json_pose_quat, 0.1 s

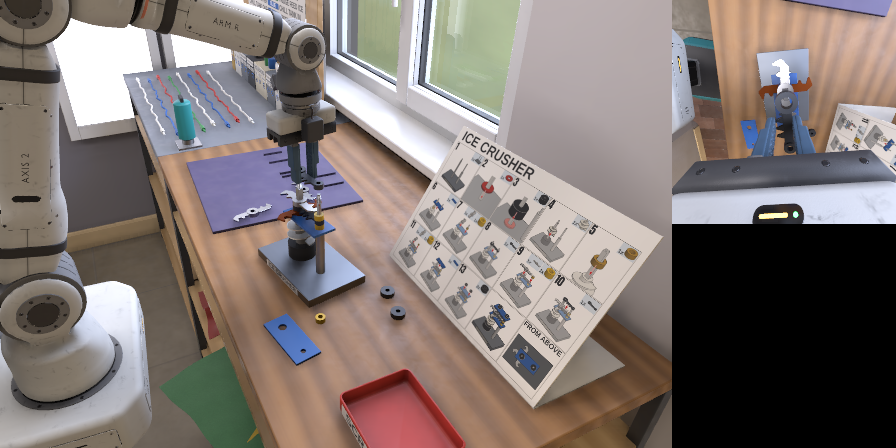R 500 99 219, 1 0 -100, 97 25 1, 22. Camera 266 -694 643, 29 79 -54, 94 -35 0
{"arm": {"position": [0.500, 0.099, 0.219], "rotation": [0.003, 0.614, 0.789, 0.002], "gripper": 0.022}}

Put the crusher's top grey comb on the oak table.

{"arm": {"position": [0.502, 0.089, 0.220], "gripper": 0.000}}
